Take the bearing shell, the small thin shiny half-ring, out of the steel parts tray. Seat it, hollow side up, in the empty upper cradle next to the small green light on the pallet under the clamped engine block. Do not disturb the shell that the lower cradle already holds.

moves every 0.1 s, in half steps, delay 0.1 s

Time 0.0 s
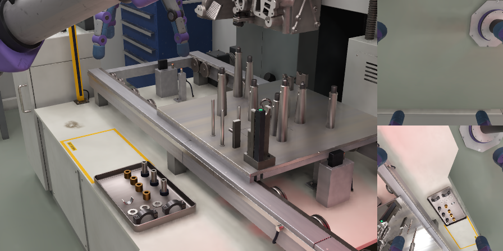C524 R473558487500600500427500568195t500390679i609500679m500609679r391500679 L285571561500600500597500474195t500610679i610500679m500390679r390500679

hold
Ri503500499r497500499
Ri513500494r487500494
Ri523500489r477500489
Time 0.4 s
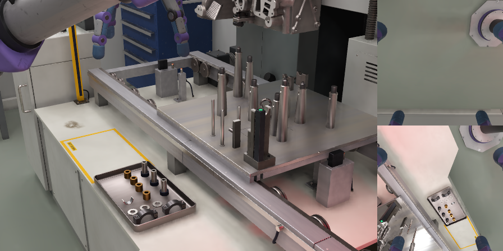C524 R473558487500600500427500568195t500390679i611500678m500609679r389500678 L285571561500600500597500474195t500610679i610500679m500390679r390500679

Ri526500486r474500486
Ri521500486r479500486
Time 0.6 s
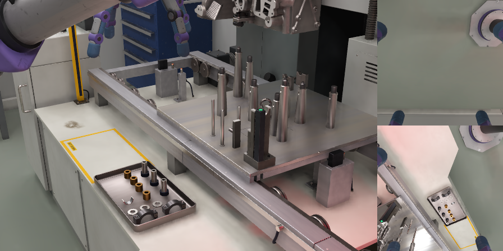C524 R473558487500600500427500568195t500390679i626500672m500609679r374500672 L285571561500600500597500474195t500610679i610500679m500390679r390500679

Ri514500489r486500489
Ri509500492r491500492
